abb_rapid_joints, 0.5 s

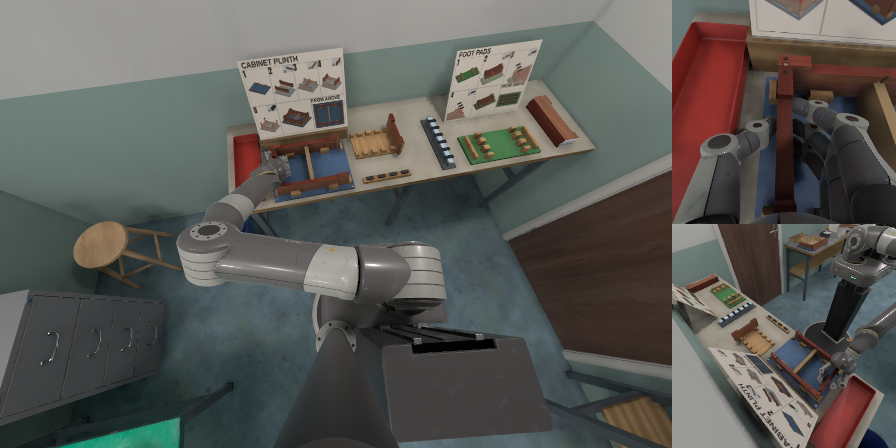R joints -86 81 -53 100 139 14 18, 636 388 56, 72 6 -69, 12 -99 3, 12, tips 0 -19 175, 30 16 178, 0 16 178, -30 16 178. Torso joints 880. Base. Camera -3 154 903, 37 -2 -93, -6 -100 0
MoveAbsJ [-85.7,80.8,-53.2,99.5,138.6,14.2,18.1], vmax, fine, tool0;
g_MoveTo 12.0;
Set_thumb [0.0,-19.2,175.2];
Set_index [30.3,16.0,177.9];
Set_middle [0.0,16.1,177.7];
Set_ring [-30.3,16.1,177.8];
Set_torso [879.8];
Set_base [0.0,0.0,0.0];

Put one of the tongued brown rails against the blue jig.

MoveAbsJ [-85.8,80.8,-53.3,99.5,138.7,14.2,18.1], vmax, fine, tool0;
g_MoveTo 26.1;
Set_thumb [0.0,-27.8,175.6];
Set_index [30.3,24.0,178.2];
Set_middle [0.0,24.1,178.0];
Set_ring [-30.3,24.1,178.1];
Set_base [-0.2,0.0,0.0];
